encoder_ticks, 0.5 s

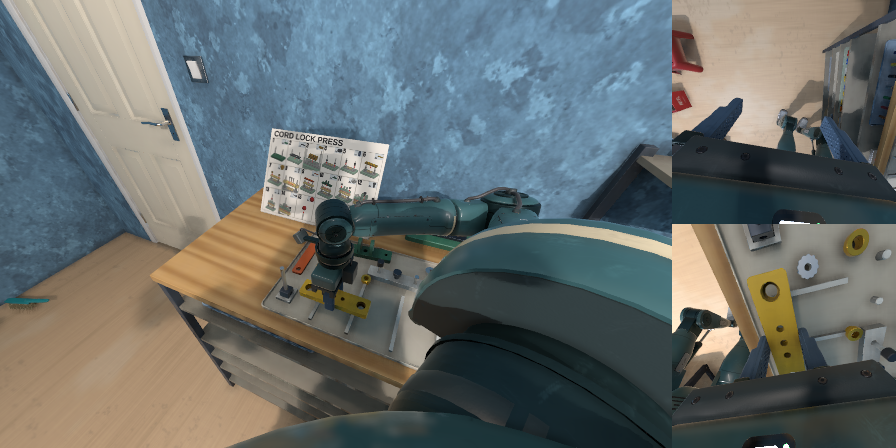R joints 43 67 -55 127 71 -92 29, 342 -276 893, 0 0 -100, 43 -90 0, 40. L joints 98 75 -79 129 94 -99 63, 365 300 1076, 17 3 -98, 17 -99 0, 110. Torso joints 415. Base. Head -42 38. Camera 93 -58 1356, 58 -53 -62, -67 -74 0
2533,2811,1417,3492,2851,1004,2374,40,3159,2899,1154,3510,3122,921,2770,110,415,0,0,2048,1570,2482

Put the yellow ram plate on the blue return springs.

2565,2927,1488,3494,2971,991,2285,30,3159,2900,1154,3511,3122,921,2770,110,415,0,0,2048,1571,2482
